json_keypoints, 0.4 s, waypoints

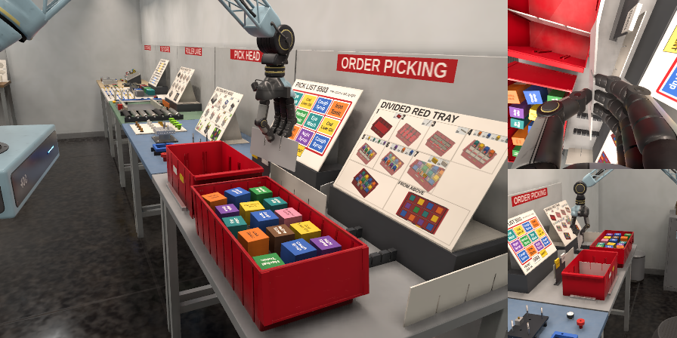R 756 332 251, 3 2 -100, 94 34 3, 0, tips 0 -11 175, 30 10 178, 0 10 178, -30 10 178. Base. Camera 380 -726 508, 27 91 -31, 96 -28 2
{"arm": {"points": [752.9, 330.1, 371.3, 747.0, 329.0, 251.0, 765.7, 335.8, 251.7], "thumb": [0.0, -10.6, 175.2], "index": [30.3, 9.6, 177.6], "middle": [0.0, 9.7, 177.6], "ring": [-30.3, 9.8, 177.8]}, "base": [0.0, 0.0, 0.000]}

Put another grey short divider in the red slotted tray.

{"arm": {"points": [677.4, 407.8, 373.3, 673.2, 407.1, 253.0, 686.3, 422.1, 254.1], "thumb": [0.0, 12.0, 162.7], "index": [30.3, -1.7, 172.5], "middle": [0.0, -1.5, 172.4], "ring": [-30.3, -2.4, 172.5]}}
